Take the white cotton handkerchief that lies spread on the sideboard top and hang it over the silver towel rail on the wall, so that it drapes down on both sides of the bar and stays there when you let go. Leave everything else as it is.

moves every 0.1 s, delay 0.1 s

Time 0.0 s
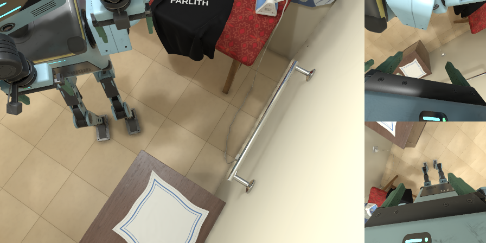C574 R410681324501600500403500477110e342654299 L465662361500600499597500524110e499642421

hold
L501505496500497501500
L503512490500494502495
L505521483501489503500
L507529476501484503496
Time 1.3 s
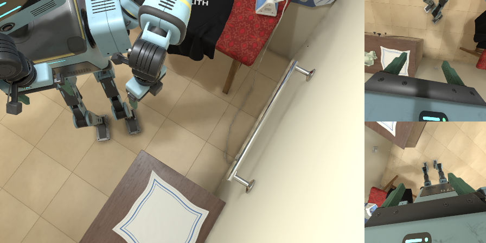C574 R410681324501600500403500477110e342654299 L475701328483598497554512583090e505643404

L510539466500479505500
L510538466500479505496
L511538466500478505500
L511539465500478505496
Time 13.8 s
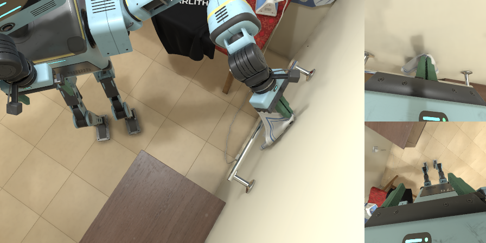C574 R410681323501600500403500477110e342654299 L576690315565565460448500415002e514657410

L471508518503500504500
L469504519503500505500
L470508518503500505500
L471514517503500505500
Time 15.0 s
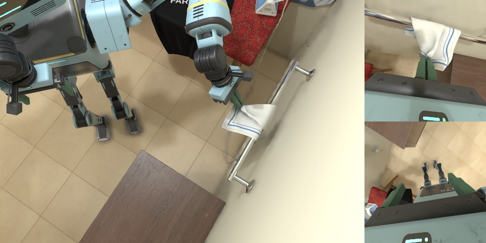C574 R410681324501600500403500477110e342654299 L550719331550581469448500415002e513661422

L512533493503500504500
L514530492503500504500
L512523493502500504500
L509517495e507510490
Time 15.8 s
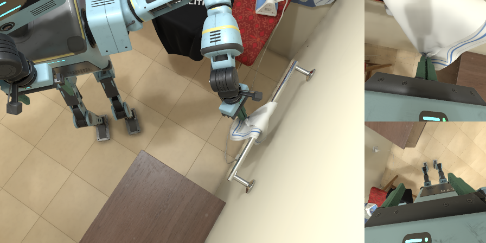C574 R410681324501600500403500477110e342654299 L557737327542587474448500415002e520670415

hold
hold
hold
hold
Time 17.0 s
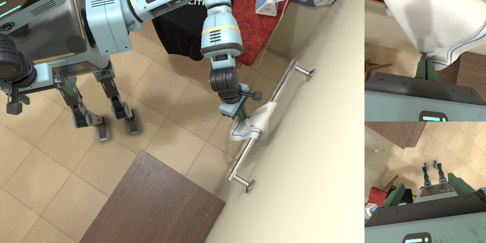C574 R410681324501600500403500477110e342654299 L557736327543587474448500415002e520670415

hold
hold
hold
hold
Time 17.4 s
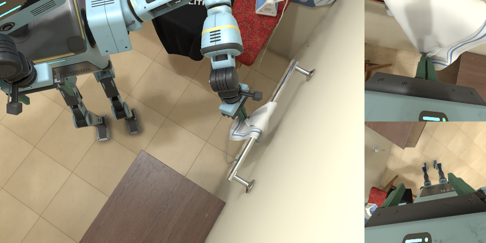C574 R410681324501600500403500477110e342654299 L557736327543587474448500415002e520670415

hold
hold
hold
hold
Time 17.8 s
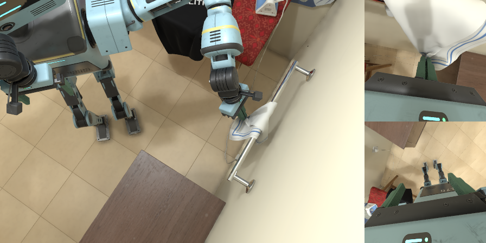C574 R410681324501600500403500477110e342654299 L557736327543587474448500415002e520670415

hold
L500500500500500500525
hold
hold
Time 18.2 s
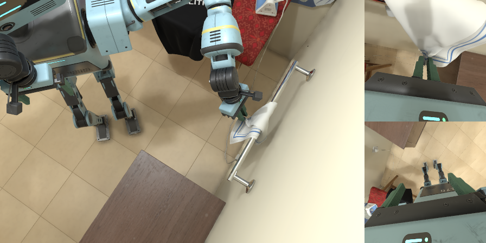C574 R410681324501600500403500477110e342654299 L557736327543587474448500415025e520670415

hold
L499499501500500500514
L494496505
L489492509500500500528
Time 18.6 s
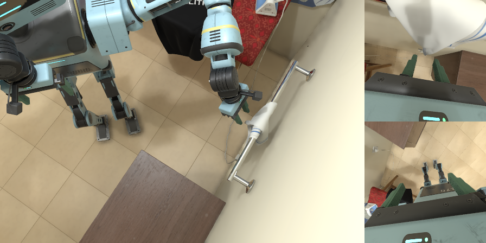C574 R410681323501600500403500477110e342654299 L556736328543587474448500415041e519669416

L482487515
L478482520500500500534
L479473521
L483465519501500500516
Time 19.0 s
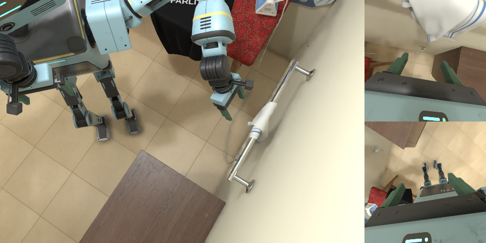C574 R410681324501600500403500477110e342654299 L547727336543586473448499415089e512659423

L490460515
L496458512501500501507
L498460509
L498466508500500500504
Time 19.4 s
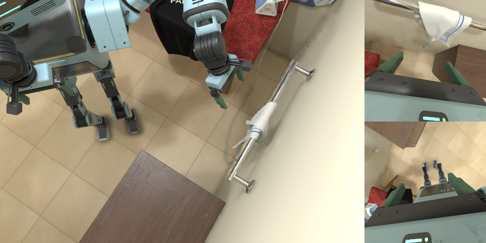C574 R410681324501600500403500477110e342654299 L544708342542587474448500415110e504653430

L499475506
L500483504
L501492502
hold
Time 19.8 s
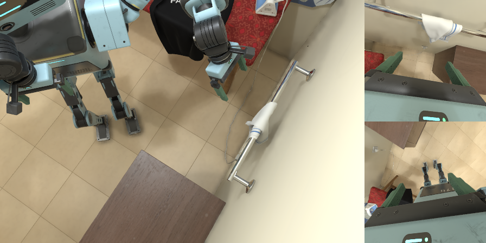C574 R410681324501600500403500477110e342654299 L543701344543587474448500415110e501651433

L500500499
hold
hold
hold
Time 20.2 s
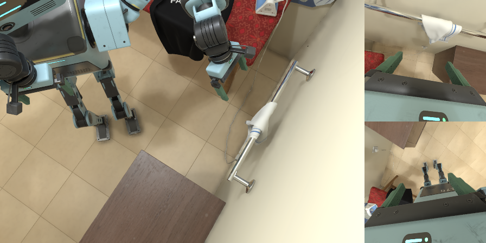C574 R410681324501600500403500477110e342654299 L543701344543587474448500415110e501651432

hold
hold
hold
hold
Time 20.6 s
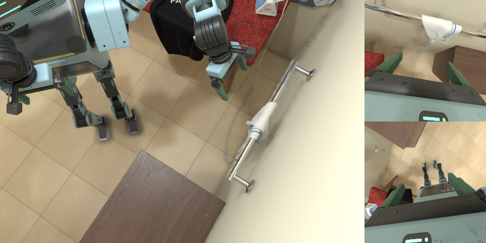C574 R410681324501600500403500477110e342654299 L543701344543587474448500415110e501651432

hold
hold
hold
hold
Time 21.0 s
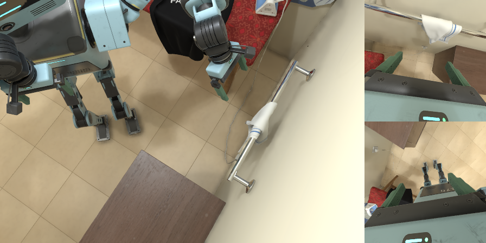C574 R410681324501600500403500477110e342654299 L543701344543587474448500415110e502651432

hold
hold
hold
hold
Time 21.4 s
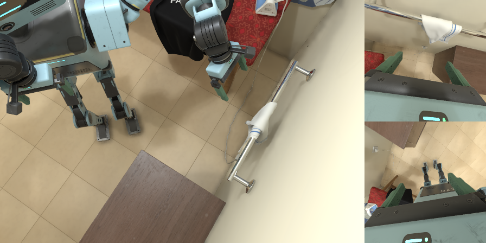C574 R410681324501600500403500477110e342654299 L543701344543587474448500415110e502651432

done
